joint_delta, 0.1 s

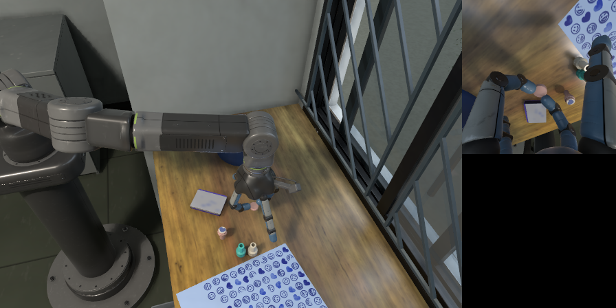R joints -124 -75 -112 49 116 -85 -21, 579 -346 817, 0 0 -100, -98 -17 0, 17, tips 0 -17 132, 104 0 138, 0 16 131, -104 0 138. Camera 395 -815 1540, 18 67 -73, 97 -25 0

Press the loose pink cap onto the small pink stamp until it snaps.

R609537516640506525520485t500502499i500500500m500497498r500500500
